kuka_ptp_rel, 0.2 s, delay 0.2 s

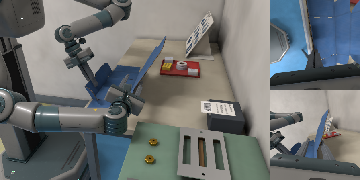R joints 33 31 -28 68 -50 80 -67, 635 -151 908, 0 100 0, 91 0 -41, 50. L joints 75 3 -112 125 -136 97 38, 422 -52 819, 43 0 -90, 90 1 43, 3. Torso joints 724. Base. Camera 806 -909 1313, -19 85 -50, 98 21 -1

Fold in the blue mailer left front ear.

R: PTP_REL {A1 0.75, A2 -1.25, A3 -0.91, A4 0.50, A5 -1.24, A6 -0.17, A7 -0.92}
R: GRIP(39.8)
L: PTP_REL {A1 0.00, A2 0.05, A3 -0.01, A4 0.02, A5 -0.02, A6 -0.03, A7 -0.01}
L: GRIP(0.0)
